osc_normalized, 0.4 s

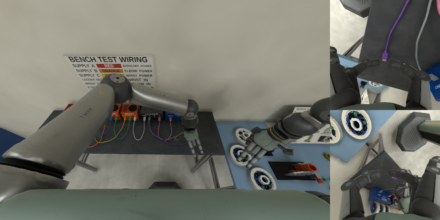R 334 -407 163, 5 18 -98, -80 59 6, 15, tips 0 -17 129, 23 100 132, 0 15 130, -23 103 129. L 418 -159 49, 1 -18 -98, 94 34 -5, 19, tips 0 19 129, 23 -102 129, 0 -18 130, -23 -101 131. Base. Head 0 51. Camera 130 -5 705, 63 0 -78, 0 -100 0

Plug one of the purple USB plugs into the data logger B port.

[-0.001, 0.002, 0.001, 0.000, 0.000, 0.000, 0.77, 0.000, 0.000, 0.000, 0.000, 0.000, 0.000, 0.000, 0.000, 0.000, 0.000, 0.000, 0.000, 0.003, -0.028, -0.028, -0.005, 0.004, -0.008, 0.69, 0.000, 0.000, 0.000, 0.000, 0.000, 0.000, 0.000, 0.000, 0.000, 0.000, 0.000, 0.000, 0.000, 0.000, 0.000, 0.000, 0.000]
